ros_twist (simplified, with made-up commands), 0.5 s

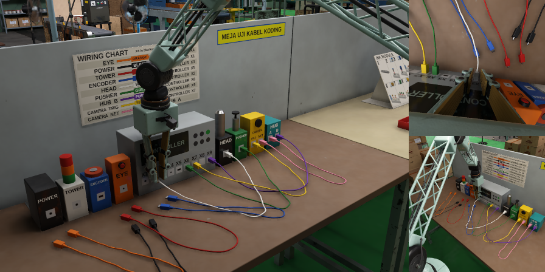R 437 -822 929, 0 -5 -100, 100 2 0, 23. Base. Camera 1041 233 1540, -56 -74 -37, -79 61 -2

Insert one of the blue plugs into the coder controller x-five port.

twist: {linear: {x: -0.019, y: 0.092, z: 0.044}, angular: {x: 0.01, y: 0.01, z: 0.60}}
gripper: {position: 0.028}
cmd_vel: {linear: {x: 0.000, y: 0.000}, angular: {z: 0.002}}
